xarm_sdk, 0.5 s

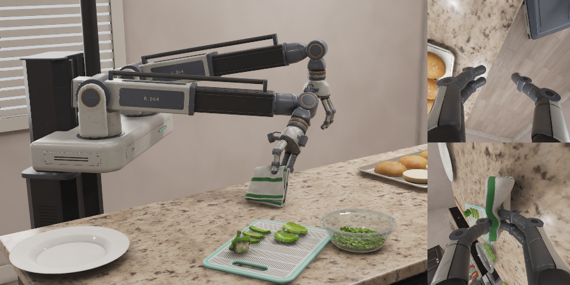R 609 -226 996, -28 -70 -66, 24 62 -75, 3, tips 0 -14 145, 12 6 145, -12 7 145. L 689 133 1063, 0 0 -100, -93 38 0, 44, tips 0 31 145, 12 -30 146, -12 -30 147. Camera 858 -1912 1503, -24 94 -24, 97 24 -3
right.set_servo_cartesian([608.9, -225.5, 995.7, -131.3, -0.3, 158.7])
right.set_gripper_position(20)
right.move_thumb(0.0, -13.5, 145.1)
right.move_index(11.5, 6.5, 145.1)
right.move_middle(-11.5, 6.6, 145.4)
left.set_servo_cartesian([688.9, 132.5, 1063.4, -179.9, 0.0, -112.2])
left.set_gripper_position(294)
left.move_thumb(0.0, 30.7, 145.1)
left.move_index(11.5, -29.7, 146.3)
left.move_middle(-11.5, -30.2, 146.5)

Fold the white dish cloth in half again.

right.set_servo_cartesian([582.5, -295.7, 1038.1, -153.9, -0.5, 158.9])
right.set_gripper_position(0)
right.move_thumb(0.0, 10.2, 132.5)
right.move_index(11.5, -9.8, 136.7)
right.move_middle(-11.5, -10.7, 137.0)
left.set_servo_cartesian([689.1, 132.3, 1063.3, -180.0, 0.0, -112.2])
left.set_gripper_position(295)
left.move_thumb(0.0, 31.0, 145.2)
left.move_index(11.5, -29.8, 146.2)
left.move_middle(-11.5, -30.4, 146.5)
